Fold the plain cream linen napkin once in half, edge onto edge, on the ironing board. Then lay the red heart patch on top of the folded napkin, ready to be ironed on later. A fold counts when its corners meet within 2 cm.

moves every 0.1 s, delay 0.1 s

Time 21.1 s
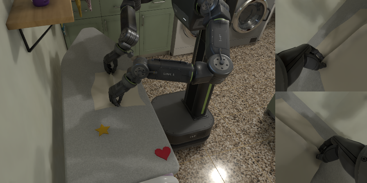C543 R466667471499600500402499482000t513534604i517548604m503542605r490539602l477541592e493608551 L477667419499600500598502518003t513468605i518447605m503458606r490461603l477460592e575626421

Rt506537474i499482491m502487493 Lt503473487i499514495m501511495r500499500
L502503501t506461474i499521491m502517492l500499500
R502502501 Lt507459470i499520490m502518490
Ri498481491m502486493 Lt506461471m503516491
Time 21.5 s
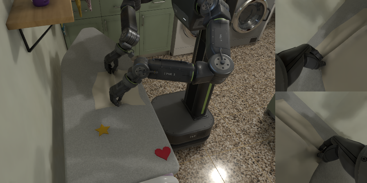C543 R467667471499600500402499482000t513537603i518547604m503542605r490540603l477542592e492608551 L477667419499600500598501518000t514463604i516451604m502460605r489460603l477459592e576626420

Ri498480490l500499500 L501501500
Lm501509494
Rm502486492r500499500 Lt504464473
Rt506534476
R499502501t504522488i499490496m501496497r499507501l498506501
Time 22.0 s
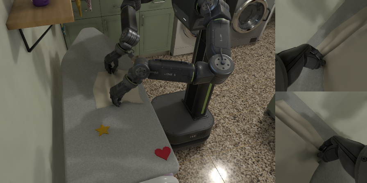C543 R467667471499600500402499482000t513538603i518547604m503542605r489540603l477541592e493608551 L478668419499600500598501518000t516461603i518449605m504466603r489460603l477459592e576626420

R497502500t501493501i500509501m500515501r499518501l497520502
R495502500t500472502i500522501m500526501r498530500l499527500
R493502500t499467501i500524500m501524500r500522499l502524498
R493501500i500523500m501521500r502511499l503512498
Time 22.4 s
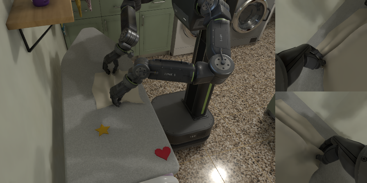C543 R466667471499600500402499482022t513525604i517560605m503557605r488563604l475564594e493608550 L478668419499600500598501518000t516461603i518449605m504466603r489460603l477459592e576626420

R494502500t499481499i500510499m501518498r502506499l502506499
R494501499t499486499i500501500m500514498
R494501499t500489500i500496501m500510499
R494501499m499498501
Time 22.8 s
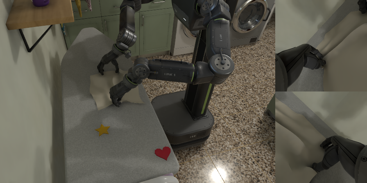C543 R463667470499600500402499482061t512503603i517574605m504579603r490572602l477573592e493608550 L478668419499600500598501518000t516461603i518449605m504466603r489460603l477459592e576626420

R494501500t501514501i500493500m499494502r500498500l500498500
R493502500t502536496i500485499m500489501
R493502500t504549486i500478496m500487499r500498500l500498500
R492502500i500481495m500486498r500495500l500495500
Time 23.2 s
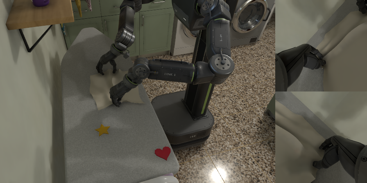C543 R461667470499600500402499482034t513520603i517561605m503571605r490570602l477571592e494608549 L478668419499600500598501518000t516460603i518449605m504466603r489460603l477459592e576626420

R493501499t501516494i500487497m500487499r500490500l500490500
R494500499t499497503i500495499m500491500r500487500l500488499
R494500499t498491505i500497500m500496500r500489500l500490499
R494501500t498490506i500498500m500499501r500492500l500493500
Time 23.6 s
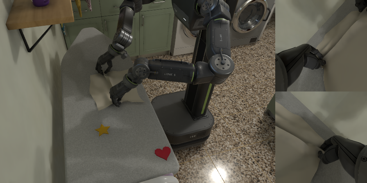C543 R459668469499600500402499482001t515541597i517552604m503557604r490559602l477559592e494609548 L478668419499600500598501518000t516460603i518449605m504466603r489460603l477459592e576626420

R493501500t498490505i500499501r500495500l500496500
R493501500t499493503i500502501m500501501l500497500
R493501500i500502501m500501501r500497500l500497500
R495502501t500496502
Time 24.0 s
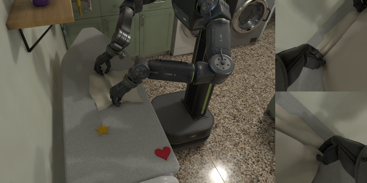C543 R456667469499600500402499481010t513531602i517550604m503556604r490552602l477554592e495609547 L478668419499600500598501518000t516460603i518449605m504466603r489460603l477459592e576626420

R497502501t500496501
hold
Rt499498501
Ri500502501
Rt499498501
hold
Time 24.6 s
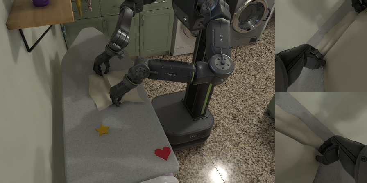C543 R455667469499600500402499482013t513528604i517551605m503556605r490551602l477552592e495609547 L478668419499600500598501518000t516460603i518449605m504466603r489460603l477459592e576626420

R500502502t499495501i500504501m500503501r500502500l500502501
R499501502t499486502i501513502m500511502r499512501l499510501
R498500501t499476501i501524501m500519501r499523501l499521500e502504499
R498500501t500474500i500526500m500519500r500520500l500520499e503508499
R498501501t500478499i500522498m500516499r501512499l500514498
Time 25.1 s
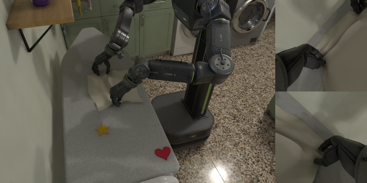C543 R455667469499600500402499481042t512513605i518566606m504570606r489567604l476568593e495609547 L478668419499600500598501518000t517460603i518449605m504466603r489460603l477459592e576626420

R497500501t500485498m500511499r500509499l501507498
R497500501t500490498i500502499m500509499r500506499l501505498
R496500500t500497500i500498501
R496499500t500504501m500499500
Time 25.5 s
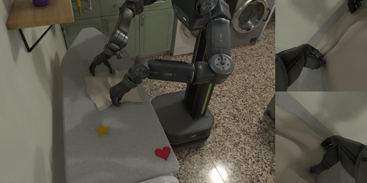C543 R454667468499600500402499482075t513494603i518581604m504583604r489579602l477579590e496611547 L478668419499600500598501518000t517460603i518449605m504466603r489460603l477459592e576625420

R496499500t500506501m500496501
R496499500t500506501i500498500m500498501r500498500l500499501
R496500501t501518501i500491500m500495500r500495500l500496502
R496500501t501528499i500485500m500492500r500495500
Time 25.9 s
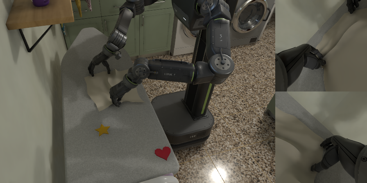C543 R452667468499600500402499482066t513500605i518578606m504580605r489578602l477579590e497611545 L478668419499600500598501518000t517460603i518449605m504466603r489460603l477459592e576625420

R496500501t501522499i500489500r500495500l500496501
R496501500t500490499i500508500m500501500r500503500l500502499
R496501500t499477499m500505500r500505500l500506498
R497501500t499475498l499506498
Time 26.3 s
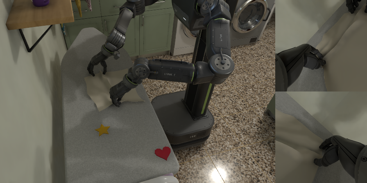C543 R451667468499600500402499482048t513513605i518572606m504575605r489576602l477574592e498611545 L478668419499600500598501518000t517460603i518449605m504466603r489460603l477459592e576625420

R497501500t500482497l499504498
R497500501t500489498
Rt500502501i500502499
Rt500508502i500503499l501499501
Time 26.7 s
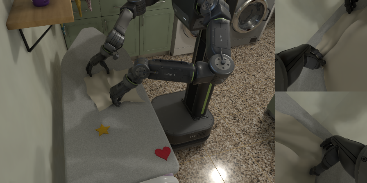C543 R449667467499600500402499482075t512491603i517577606m504579605r489579602l477579590e499611543 L478668419499600500598501518000t517460603i518449605m504466603r489460603l477459592e576625420

hold
Rt500505501l500499501
Rt500504500i500500501l500501500
Ri500498500m500499500r500499500l499500500
R501497501t500507500i500493500m500495500r500495500l500495501
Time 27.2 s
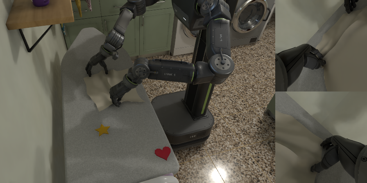C543 R449667468499600500402499482068t512498604i517580605m504579605r489579602l477579590e499611543 L478668419499600500598501518000t517460603i518449605m504466603r489460603l477459592e576625420

R501492502t500507500i500489500l500495501
R505486502t500507500i500494500m500495500r500495500l500495500
R510481503t500506500i500496500m500495500r500495500l499498499
R516482503t500505500m500495500
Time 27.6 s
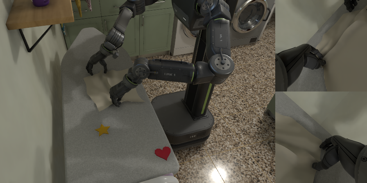C543 R450665468499600500402499482053t512506604i517570605m504573605r489573602l478570593e498610544 L478668419499600500598501518000t517460603i518449605m504466603r489460603l477459592e576625420

R523487503t501518498i500490499m500495499r500493500l500497499
R524494504t500501500i500499500m500498500r500499500l500502499
R521497503l500502500
R514499503
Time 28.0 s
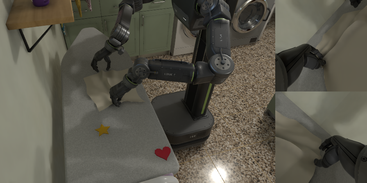C543 R457661468498600500402498482039t513515604i517566605m504568605r489568602l477569592e495607547 L478668419499600500598501518000t517460603i518449605m504466603r489460603l477459592e576625420

hold
hold
hold
hold
R508500500t500498500i500502500m500502500r500502500l500502500
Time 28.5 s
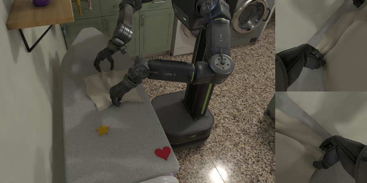C543 R459661468499600500402499482046t512510604i517568605m504568605r489569602l477571592e494607548 L478668419499600500598501518000t517460603i518449605m504466603r489460603l477459592e576625420

R514501499
R516504499500499500500i500502500
R512506499
R506508500
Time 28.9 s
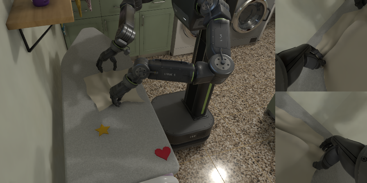C543 R463662468499600500402499481049t512508604i517570605m504570605r489571602l477573592e494607548 L478668419499600500598501518000t517460603i518449605m504466603r489460603l477459592e576625420

R501508500
R497509500
R495509500
R494508500
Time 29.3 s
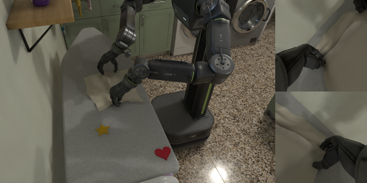C543 R463665467499600500402499481050t512508604i517570605m504570605r489571602l477573592e495608548 L478668419499600500598501518000t517460603i518449605m504466603r489460603l477459592e576625420

R494507500
hold
hold
hold
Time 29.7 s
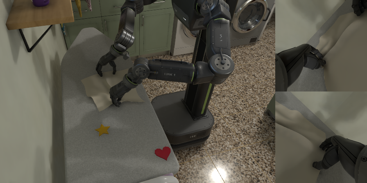C543 R461667467499600500402499481050t512508604i517570605m504570605r489571602l477573592e496610547 L478668419499600500598501518000t517460603i518449605m504466603r489460603l477459592e576625420

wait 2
R500500501
R500502501
R501503501
R501503501
hold
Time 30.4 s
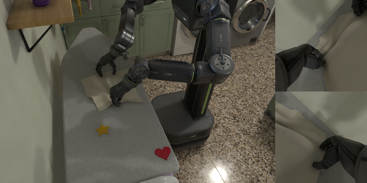C543 R461667467499600500402499481050t512508604i517570605m504570605r489571602l477573592e496610546 L478668419499600500598501518000t517460603i518449605m504466603r489460603l477459592e576625420

hold
Rt501504500i500496500m500497500r500497500l500497500
R501503502t501506500i500495500m500495500r500495500l500495500
R502503502i500495500r500495500
R503502502i500495500m500496500r500495500l500496500
R504502502i500495500m500496500r500495500l500496500
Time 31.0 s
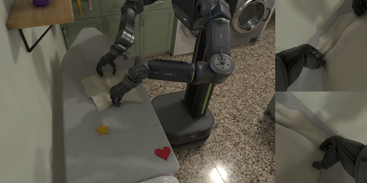C543 R461667467499600500402499481046t512509604i517568605m504567605r489567602l477568592e496610546 L478668419499600500598501518000t517460603i518449605m504466603r489460603l477459592e576625420

R504503502t500505500i500495500m500496500r500495500l500496500
R504502502t500505500i500495500m500496500r500495500l500496500
R504502502t500505500i500495500m500496500r500495500l500495500
R504503502i500495500m500496501r500495500l500495500
